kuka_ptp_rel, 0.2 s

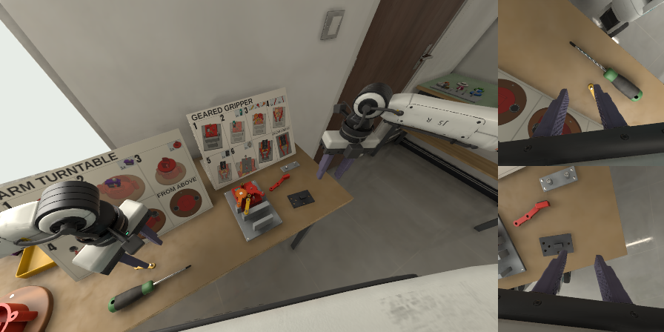R joints 84 65 -89 105 -94 86 -131, 441 -338 132, 0 0 -100, -15 -99 0, 51. L joints 53 61 -69 134 -111 93 133, 311 226 83, 0 -1 -100, -89 45 -1, 47. Torso joints 401. Base. Head -10 49. Camera 147 -14 568, 65 -12 -75, -17 -98 0

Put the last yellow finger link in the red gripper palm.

R: PTP_REL {A1 -0.02, A2 -0.03, A3 -0.01, A4 -0.08, A5 0.01, A6 -0.02, A7 -0.06}
L: PTP_REL {A1 -2.50, A2 5.42, A3 1.66, A4 1.78, A5 0.23, A6 -2.36, A7 8.99}
